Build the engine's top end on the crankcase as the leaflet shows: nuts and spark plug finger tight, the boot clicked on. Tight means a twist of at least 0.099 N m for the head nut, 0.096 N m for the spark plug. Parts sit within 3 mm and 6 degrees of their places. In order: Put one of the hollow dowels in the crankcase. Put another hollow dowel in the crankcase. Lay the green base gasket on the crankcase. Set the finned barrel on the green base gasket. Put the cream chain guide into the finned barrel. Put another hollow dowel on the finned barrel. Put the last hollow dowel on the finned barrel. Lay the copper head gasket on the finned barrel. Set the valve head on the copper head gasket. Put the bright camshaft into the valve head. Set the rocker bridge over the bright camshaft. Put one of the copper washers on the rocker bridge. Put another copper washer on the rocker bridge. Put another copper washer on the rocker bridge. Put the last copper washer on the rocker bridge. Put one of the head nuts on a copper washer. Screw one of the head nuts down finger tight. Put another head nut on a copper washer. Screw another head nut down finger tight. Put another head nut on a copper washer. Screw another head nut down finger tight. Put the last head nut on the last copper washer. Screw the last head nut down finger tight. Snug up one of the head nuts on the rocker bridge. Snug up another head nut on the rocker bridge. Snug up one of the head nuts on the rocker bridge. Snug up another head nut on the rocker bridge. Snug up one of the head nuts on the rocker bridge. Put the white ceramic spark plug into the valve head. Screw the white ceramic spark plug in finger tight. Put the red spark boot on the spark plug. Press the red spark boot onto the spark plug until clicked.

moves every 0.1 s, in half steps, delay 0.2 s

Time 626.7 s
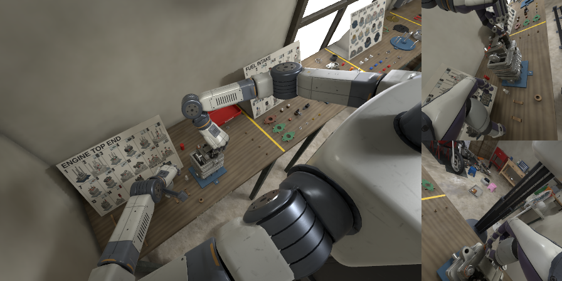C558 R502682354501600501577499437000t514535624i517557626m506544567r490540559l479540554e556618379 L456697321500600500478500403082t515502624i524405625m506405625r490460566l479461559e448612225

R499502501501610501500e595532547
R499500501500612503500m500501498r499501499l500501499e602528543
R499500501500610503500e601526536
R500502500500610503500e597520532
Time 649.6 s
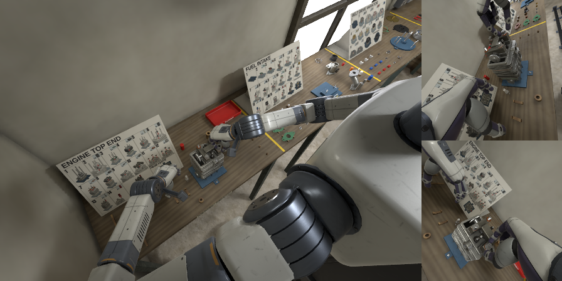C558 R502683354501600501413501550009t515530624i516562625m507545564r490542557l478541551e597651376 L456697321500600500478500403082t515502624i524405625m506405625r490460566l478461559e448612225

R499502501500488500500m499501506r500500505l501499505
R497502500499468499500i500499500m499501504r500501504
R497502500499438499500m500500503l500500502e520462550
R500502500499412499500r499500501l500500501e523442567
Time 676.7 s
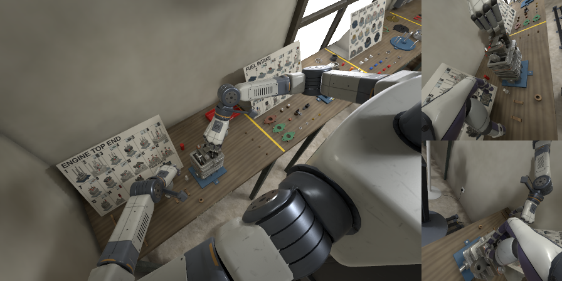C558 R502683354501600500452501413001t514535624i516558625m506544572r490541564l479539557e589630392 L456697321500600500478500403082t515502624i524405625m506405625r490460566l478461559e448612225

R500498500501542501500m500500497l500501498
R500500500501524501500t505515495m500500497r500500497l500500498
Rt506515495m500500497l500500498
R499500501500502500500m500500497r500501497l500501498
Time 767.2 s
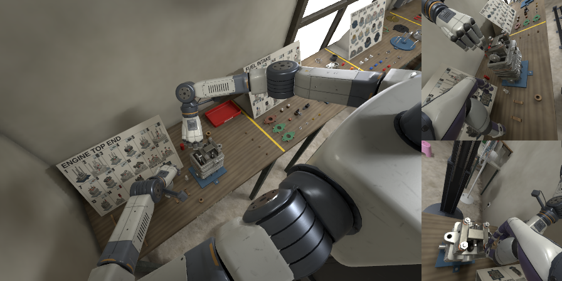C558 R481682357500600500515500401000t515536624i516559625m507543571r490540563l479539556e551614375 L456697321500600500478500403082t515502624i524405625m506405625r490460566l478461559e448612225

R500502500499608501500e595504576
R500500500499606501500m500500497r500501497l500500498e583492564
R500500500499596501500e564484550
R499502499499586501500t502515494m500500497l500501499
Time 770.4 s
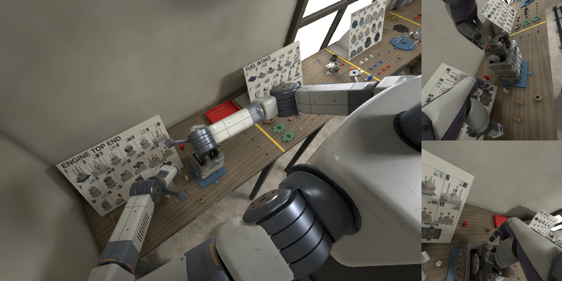C558 R481682357500600500489500599013t515527624i515566625m507544566r490542559l478540554e557631370 L456697321500600500478500403082t515502624i524405625m506405625r490460566l478461559e448612225

R501500501500458500500m500498504r500500502l500500502
R499498501500430500500m500500505e540480559
R501498501500408500500m500500502r500500502l500500502e554470573
R501498501500394500500m500501502r500500502e562462579
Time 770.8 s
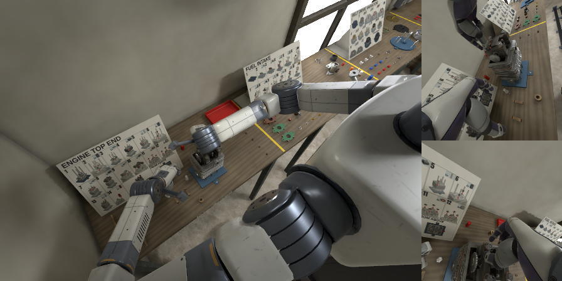C558 R481682357500600500477500597013t515527624i515567626m506542571r490541563l478540557e560631373 L456697321500600500478500403082t515502624i524405625m506405625r490460566l478461559e448612225

R501500501499390499500e563460575
R500500500499390499500l501499501e555456566
R500500500497390500500r500500501e548450559
R500500500499392501500e536440549
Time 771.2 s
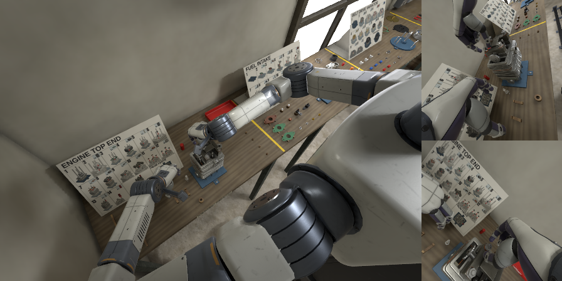C558 R481682357501600501418500557013t515527624i515567626m506543574r490541565l478540559e570624386 L456697321500600500478500403082t515502624i524405625m506405625r490460566l478461559e448612225

R501500501499396501500e516432537
R501500501499408501500
R500500503497420500500
R497498503497428500500
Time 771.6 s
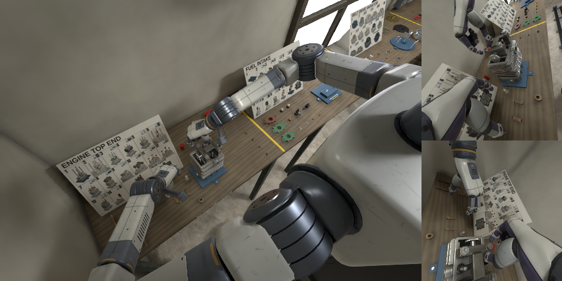C558 R481682357501600501400501491013t515527624i515566626m507543574r490540566l479539560e576614396 L456697321499600500478500403082t515502624i524405625m506405625r490460566l478461559e448612225

R496498501499432501500
R497498500499432501500e490530484
R499498499499430501500e491562473
R500500500500420500500e477570458
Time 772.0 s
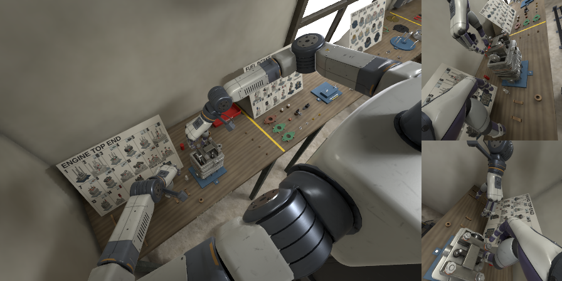C558 R481682357501600501413501451013t515527624i515566626m506543574r490540566l479539560e573606397 L456697321500600500478500403082t515502624i524405625m506405625r490460566l478461559e448612225

R500502500500406500500
R500502500500396500500
R499500499500392500500
R499502499500402500500
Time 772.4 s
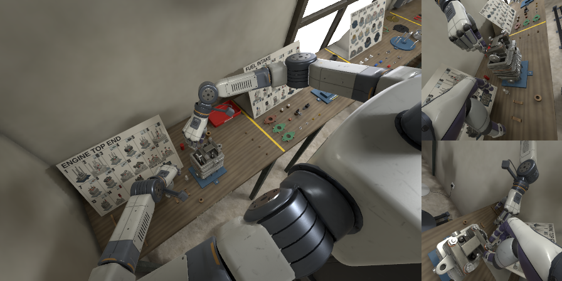C558 R481682357500600500456500410013t515527624i515566626m506543574r490540566l479539560e569617390 L456697321499600500478500403082t515502624i524405625m506405625r490460566l478461559e448612225

R499500499501422499500
R499500501501450499500
R499498501501476499500
hold
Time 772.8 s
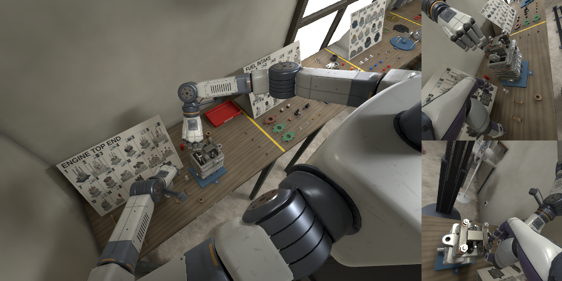C558 R481683357500600499513499401013t515527624i515566626m506543574r490540566l479539560e553616376 L456697321500600500478500403082t515502624i524405625m506405625r490460566l478461559e448612225

hold
hold
hold
R500500500t500501500i500498500
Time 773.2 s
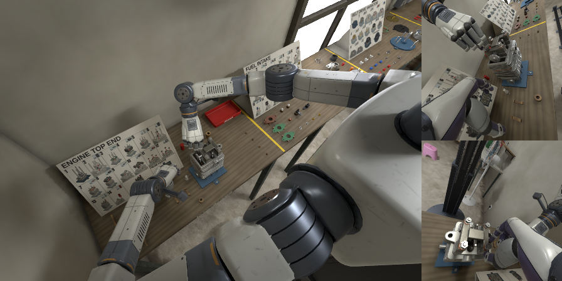C558 R481682357500600499520499402013t515527624i515566626m506543574r490540566l479539560e549615372 L456697321499600500478500403082t515502624i524405625m506405625r490460566l478461559e448612225

Rt500505500i500495500
Ri500494500
Rt500505500i501494500
Rt500504500i501494500
Rt500504500i501494500
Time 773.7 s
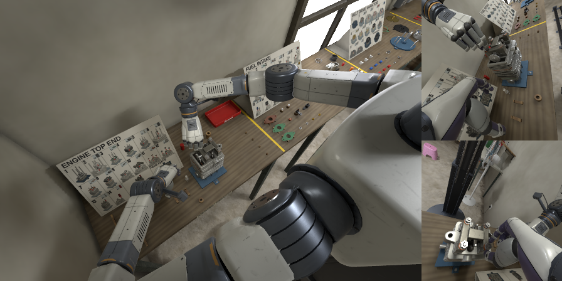C558 R481682357500600500519500402007t515531624i515562626m506543574r490540566l479539560e549615373 L456697321500600500478500403082t515502624i524405625m506405625r490460566l478461559e448612225

Rt500504500i500499500
R500502500500512500500t500504499i501494498l500500499
R500502500501532501500t501510497i502488496m500500497r500500497l500500498e534506539
R500502500501560501500t501515494i503483493l500500497e562512565
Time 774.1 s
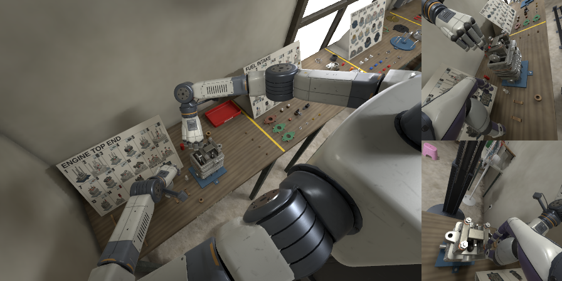C558 R481682357500600500519500402003t515533625i516559626m506543574r490540566l479539560e549615373 L456697321500600500478500403082t515502624i524405625m506405625r490460566l478461559e448612225

R501500501500586500500t501516494m500500497r500500497l501500497e583516575
R500500503500602500500t501517494i502483493m500500497r500500497e593516574
R500500503499610501500t502517494i502484494m500500497r500500497l501501497e592506567
R500500503499604501500t503516495i503483494m500500497r500500497e577494557
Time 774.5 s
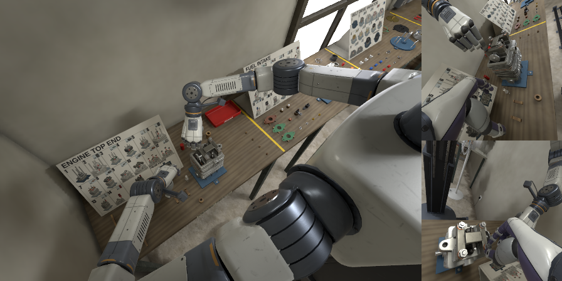C558 R481683357500600501494501400001t515534624i517557626m506543572r490540564l479539557e559617382 L456697321500600500478500403082t515502624i524405625m506405625r490460566l478461559e448612225

R501500501499594501500e558484544
R500500500499586501500m500500497r500500497l500500498e546504525
R500500500500584503500e541522511
R500502500501582501500e530534499
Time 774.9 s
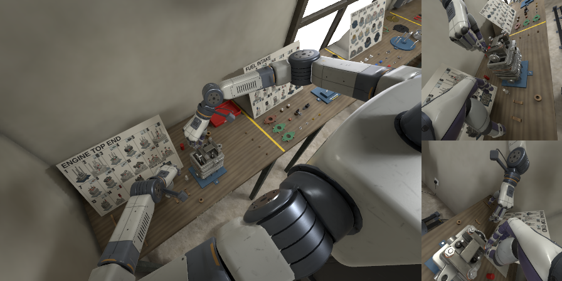C558 R481683357501600500427501432000t514535624i516557626m506544568r490540560l480540554e573616393 L456697321500600500478500403082t515502624i524405625m506405625r490460566l478461559e448612225

R501502499500584500500t504516495m500500497r499501498l500501499
R501502499500592500500
R500502500500600500500
R500502500503608500500m500501499r500501499l500501499
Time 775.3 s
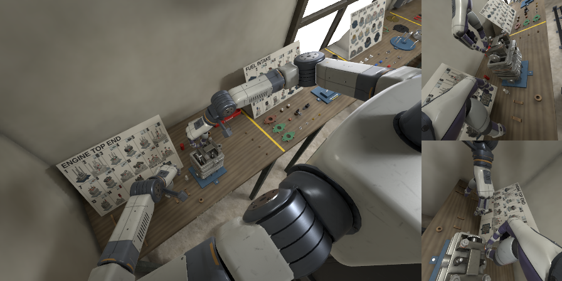C558 R481683357500600500402500479000t514535624i516557626m507544565r490541558l479540552e579621394 L456697321500600500478500403082t515502624i524405625m506405625r490460566l478461559e448612225

R500502500503610500500e463556438
R499502499503612500500e448546431
R499502499501610499500r500502499l500501500e437534425
R499502499501612499500e422510430
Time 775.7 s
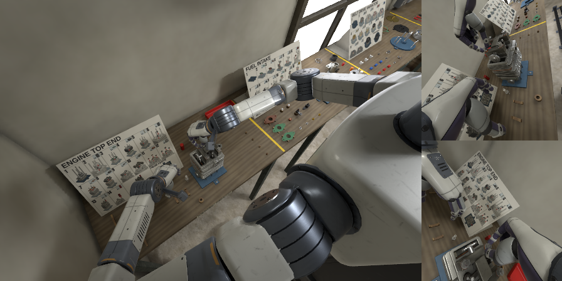C558 R481683357500600499411500545001t515535624i516557626m507545563r490542556l479541551e577632386 L456697321499600500478500403082t515502624i524405625m506405625r490460566l478461559e448612225

R499502499501606499500e419490439
R499502499501586499500e429476455
R499500499501564499500e448482463
R499500499501534499500
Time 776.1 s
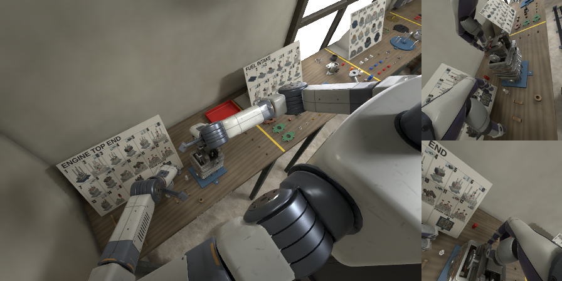C558 R481683357499600499461500592001t514535624i516557626m507545563r490543556l478542551e565635374 L456697321499600500478500403082t515502624i524405625m506405625r490460566l478461559e448612225

Rt506516495
R499500499500502497500
hold
Rt504515495i503485495
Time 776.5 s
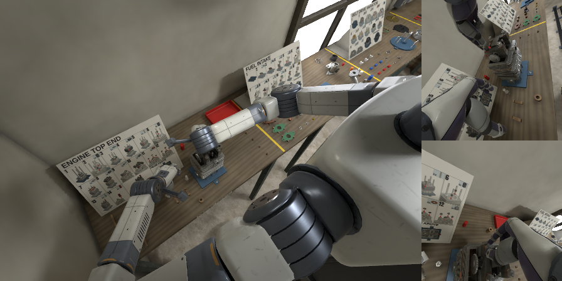C558 R481683357499600500489500599001t514535624i516557626m507545563r490543556l478542551e559633370 L456697321500600500478500403082t515502624i524405625m506405625r490460566l478461559e448612225

Rt501507498i501493498
Rt499500500i499500500
Rt499497500i499502500
Rt500495500i500504500
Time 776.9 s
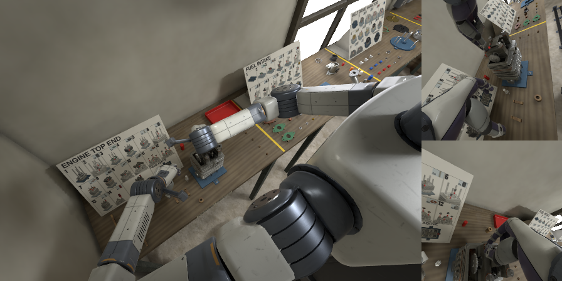C558 R481683357500600500489500599002t515534624i516558626m507545563r490543556l478542551e558633370 L456697321499600500478500403082t515502624i524405625m506405625r490460566l478461559e448612225

Rt501491500i500509499m500500502r500499502l500499501
Rt500495500i499509499m500500504r500498506l501498505
Rt500498500i499505499m500499504r500498504l500499503
Rm500499507r500497504l500498505
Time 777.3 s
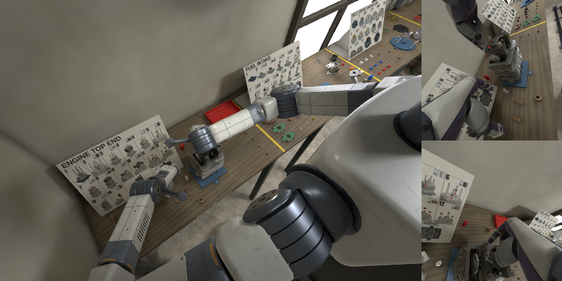C558 R481683357500600500489500599012t515527625i516564626m507545564r490543557l478542552e558632369 L456697321500600500478500403082t515502624i524405625m506405625r490460566l478461559e448612225

R500500500500486500500i500499500r500498504l500499504
R500500500500466500500m499501504
R499500501500438500500m499500502
R499498501500414500500m500500502r500500502l500500501e551476570
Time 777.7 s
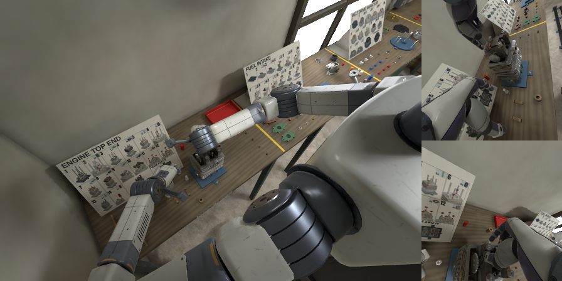C558 R481683357500600500484500599014t515527625i515567625m507544571r490539563l478539558e558632370 L456697321500600500478500403082t515502624i524405625m506405625r490460566l478461559e448612225

R501498501500398500500e559466579
R503498500500390500500m500500502r500501502e563458581
R501500499499390501500m500500501r500501501l501500501e561456572
R501500499497390500500e552450563
